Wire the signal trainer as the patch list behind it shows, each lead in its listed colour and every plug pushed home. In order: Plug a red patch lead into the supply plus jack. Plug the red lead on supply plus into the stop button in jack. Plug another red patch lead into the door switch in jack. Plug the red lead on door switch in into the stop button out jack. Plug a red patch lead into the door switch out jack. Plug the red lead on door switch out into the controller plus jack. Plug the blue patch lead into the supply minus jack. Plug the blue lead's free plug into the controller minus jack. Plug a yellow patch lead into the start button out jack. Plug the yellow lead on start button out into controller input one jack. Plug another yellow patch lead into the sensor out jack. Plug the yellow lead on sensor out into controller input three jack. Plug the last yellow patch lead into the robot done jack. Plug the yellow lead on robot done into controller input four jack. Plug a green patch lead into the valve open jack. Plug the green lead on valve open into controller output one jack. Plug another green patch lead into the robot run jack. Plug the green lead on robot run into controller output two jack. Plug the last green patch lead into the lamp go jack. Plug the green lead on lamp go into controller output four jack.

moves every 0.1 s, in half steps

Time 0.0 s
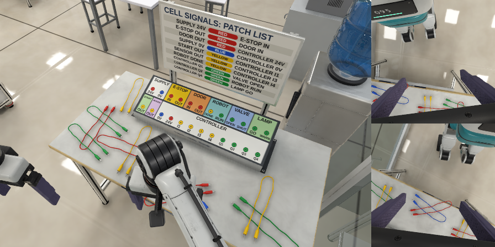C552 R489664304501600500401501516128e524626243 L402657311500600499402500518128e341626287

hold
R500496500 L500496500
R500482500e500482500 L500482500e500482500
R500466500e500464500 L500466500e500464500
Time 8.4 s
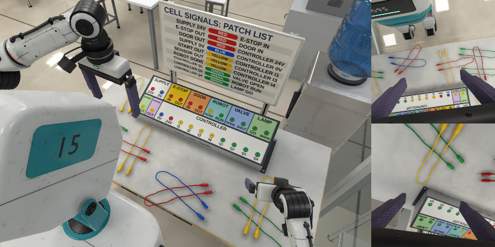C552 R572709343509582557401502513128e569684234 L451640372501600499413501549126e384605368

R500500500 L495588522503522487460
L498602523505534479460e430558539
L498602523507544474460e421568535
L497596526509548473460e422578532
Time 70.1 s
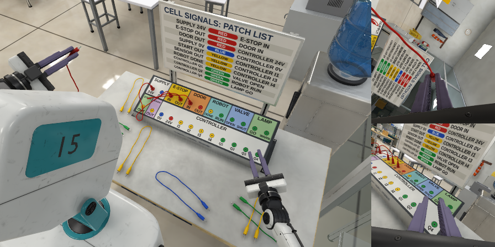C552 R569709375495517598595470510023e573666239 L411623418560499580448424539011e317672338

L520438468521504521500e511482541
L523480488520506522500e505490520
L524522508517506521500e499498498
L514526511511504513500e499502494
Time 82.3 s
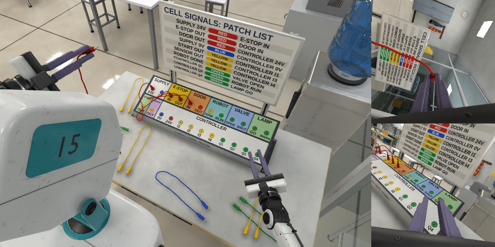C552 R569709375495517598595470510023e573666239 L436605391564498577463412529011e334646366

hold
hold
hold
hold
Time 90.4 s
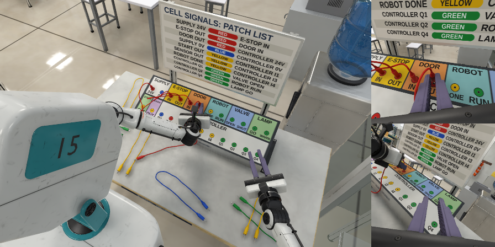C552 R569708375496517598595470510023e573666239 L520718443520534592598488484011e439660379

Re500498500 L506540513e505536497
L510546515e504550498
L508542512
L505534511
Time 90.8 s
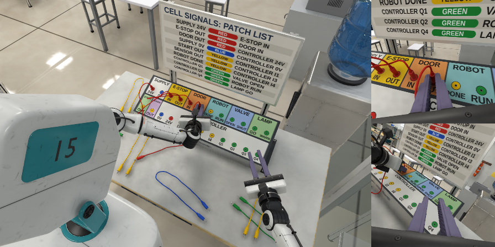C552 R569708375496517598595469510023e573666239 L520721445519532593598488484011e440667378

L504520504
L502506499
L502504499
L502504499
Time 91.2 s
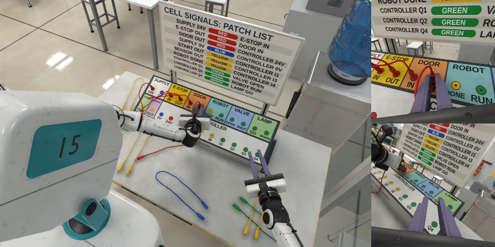C552 R569709375495517598595470510023e573667239 L520721445520534592598488484011e439665379

hold
hold
L502504499496500500514
L502504499496500500512
hold
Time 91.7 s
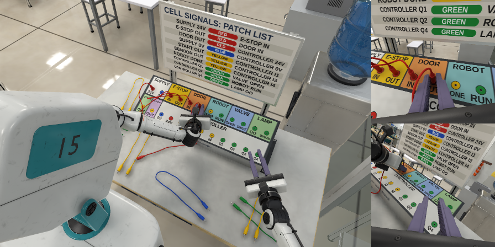C552 R569709375496517598595470510023e573666239 L521721444520535591598488484025e439665379

hold
L498496496
L494486474
L488474448
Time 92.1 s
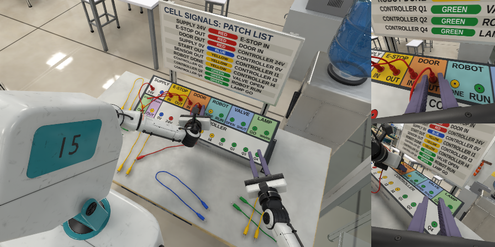C552 R569709375495517598595470510023e573666239 L520720442520536591598488484023e438664380

L480462427499500503500
L473458418496502504500e479444508
L458472425483508515500
L443492439470514526500
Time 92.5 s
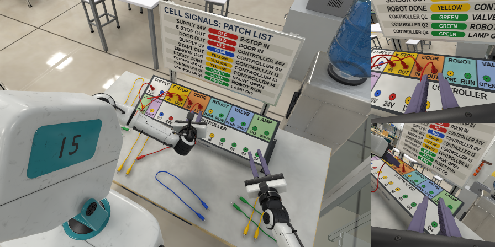C552 R569709375495517598595470510023e573666239 L514713425521542588598492481023e432653382

L440504451463516529500
L445508460460518533500
L447510466459520534500
L446512468459520534500
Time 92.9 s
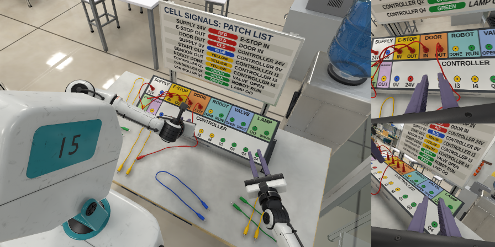C552 R569709375495517598595470510023e573666239 L501714416519570569594507467023e418645387

L447514470459520534500
L446514473459520534500
L446512473460518531500
L446512473460518531500
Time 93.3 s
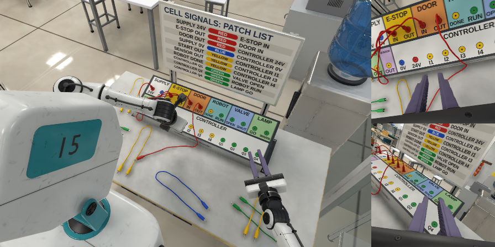C552 R569709375495517598595470510023e573666239 L490716410508590542585516450023e410644390

L445516474460520533500e497506504
L445518474460520533500
L448518472460520533500
L450520471460520533500
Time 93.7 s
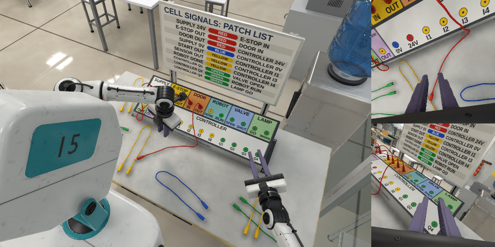C552 R569709375495517598595470510023e573666239 L478720404488598513571518432023e411647390

L448522472460520533500
L446524476460520533500
L448528476462520532500
L450532476462520532500
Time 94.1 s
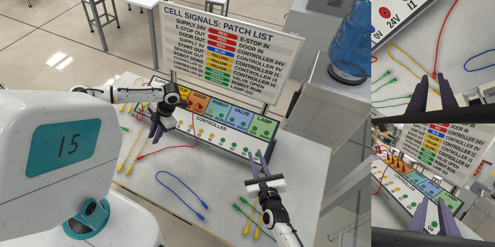C552 R569709375496518598595470510023e573666239 L466725398465593487556510418023e417655390

L446544473464518531500e535548489
L444558472469516527500e523550493
L455558477481510516500e506542499
L473550486494504505500e493530504
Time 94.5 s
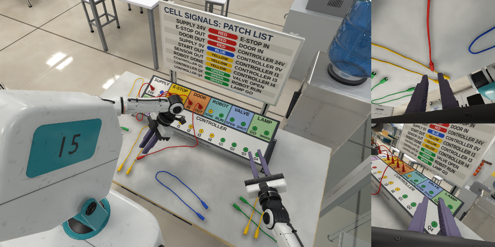C552 R569709375496517598595470510023e573666239 L455736392446580472545500411023e422665389

L486528494e494514505
L496508497500500500500
L500500500
hold
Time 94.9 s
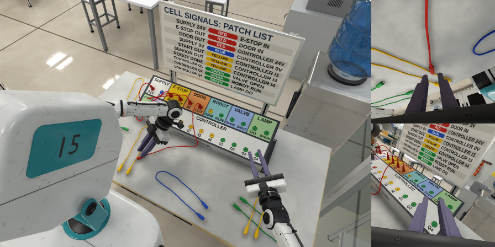C552 R569709375495517598595470510023e573666239 L453740392445579472545500411023e421667389

L500502500
L496516496
L491530491
L492534493
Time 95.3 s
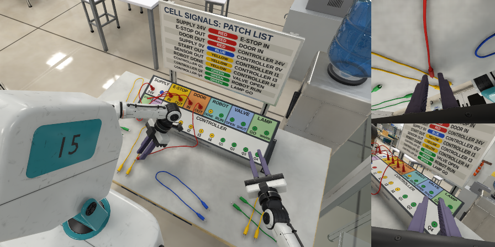C552 R569709375495517598595470510023e573666239 L452744390445579472545499411023e420669389

L498528496
L502514499
hold
L500500500
hold
L500500500500500500477
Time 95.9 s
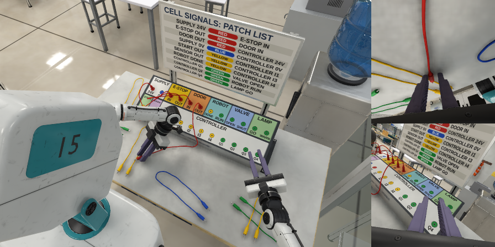C552 R569709375495517598595470510023e573666239 L452747390445579472545500411023e421671389

hold
hold
hold
L501496502
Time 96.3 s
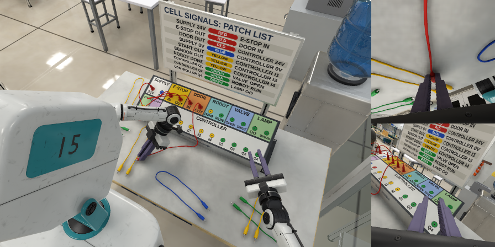C552 R569709375495517598595470510023e573666239 L452747390445579472545500411011e421671389

L504472503
L505448506504500498500
Re501500502 L509436513513496487500e465444515
L511436522525494474500e436432520
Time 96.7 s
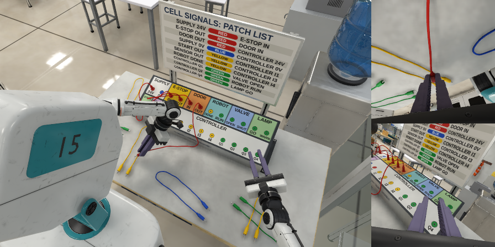C552 R570709375495517598595470510023e573666239 L454737392449583476546502411011e417664391

L513448522533494468500e424438518
L516462519537494466500e427448511
L520464522538494468500e437452504
L522462527540494469500
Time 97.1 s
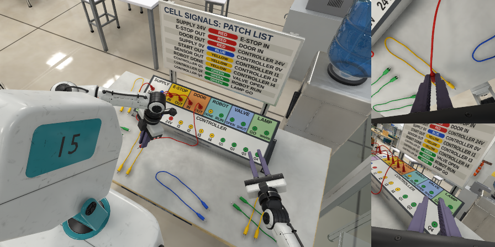C552 R569709375495517598595470510023e573666239 L457727396472596500551515415011e401651393

L523464529542496472500
L523468529543496474500
L524474531545496473500
L521478530545496473500
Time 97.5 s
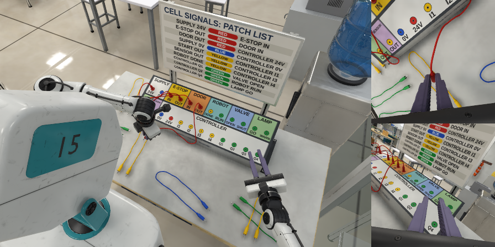C552 R569709375495517598595470510023e573666239 L462721403492594532559530425011e394645392

L520482528544496472500
L521482530543496470500e489490496
L521484530542496468500
L523486529540496467500
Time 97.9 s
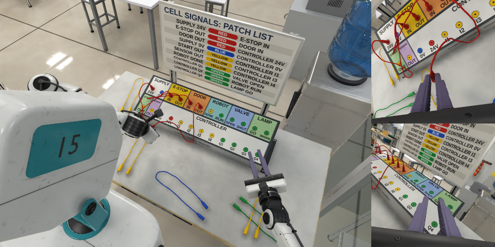C552 R569709375495517598595470510023e573666239 L466717409511578561569538439011e391643392

L523488529535496463500
L523490529533498459500
L523492533532496457500
L525492537527494455500
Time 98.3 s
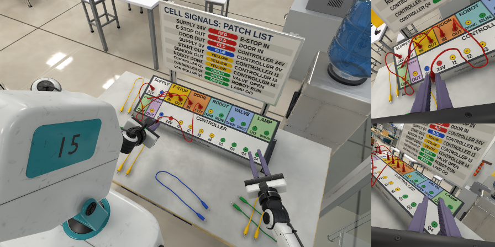C552 R569709375495517598595470510023e573666239 L471715416529554579581530450011e389650394

L527496540521494452500
L528504542518498451500
L533522548515502459500
L536538551511506468500
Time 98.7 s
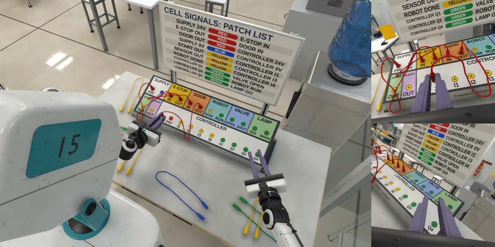C552 R569709375495517598595470510023e573666239 L478717425541531586589507455011e387662395

L529544541e513536500
L518542527502502495500
L509524513
hold
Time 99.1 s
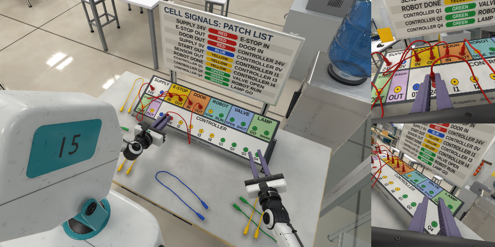C552 R569709375496518598595470510023e573666239 L482725432545524586588501453011e390669395

L500502500
hold
hold
L504504503
L505508506
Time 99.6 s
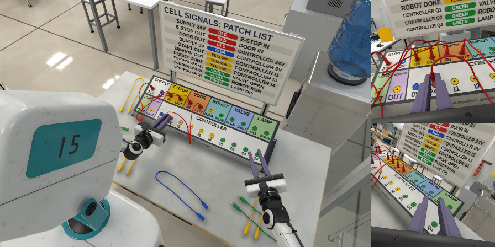C552 R569709375495517598595470510023e573666239 L483726432545525586588501453011e390669395

L505512506
L504514504
L504516507
L504520509
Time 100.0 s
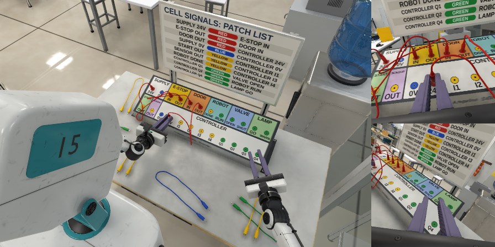C552 R569709375495517598595470510023e573666239 L484728433545525586588501453011e392671395

L508528512
L509534513
L506534508
L503532505
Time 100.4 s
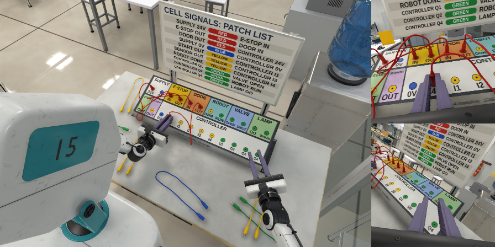C552 R569708375495517598595469510023e573666239 L485730435545520587589501454011e394674394

L501520502
L499508498
L499506498
hold
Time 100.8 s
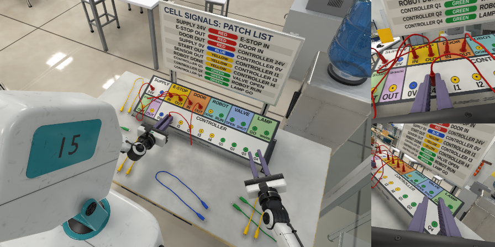C552 R569709375495517598595470510023e573666239 L484730435545523586589501453011e393673395

hold
hold
L500496496
L497486490
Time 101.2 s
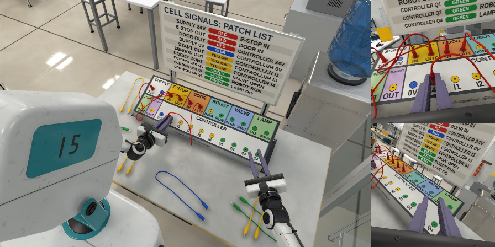C552 R569709375495517598595470510023e573666239 L484730434545525586588501453011e392672395

L497476490
L497472490
hold
hold
